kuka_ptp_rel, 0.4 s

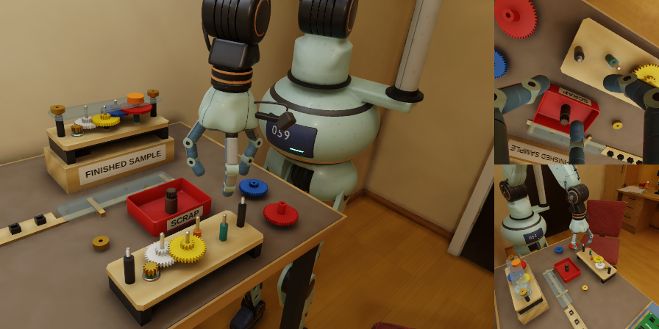R joints -11 30 108 -2 36 25, 464 94 130, 1 0 -100, 98 -21 1, 67, tips 0 -42 146, 36 20 146, -36 21 146. Torso joints 304. Base. Camera 902 434 452, -73 -49 -48, -60 80 10

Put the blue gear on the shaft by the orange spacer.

PTP_REL {A1 0.42, A2 -6.43, A3 17.58, A4 -1.57, A5 -10.80, A6 -16.41}
GRIP(68.5)
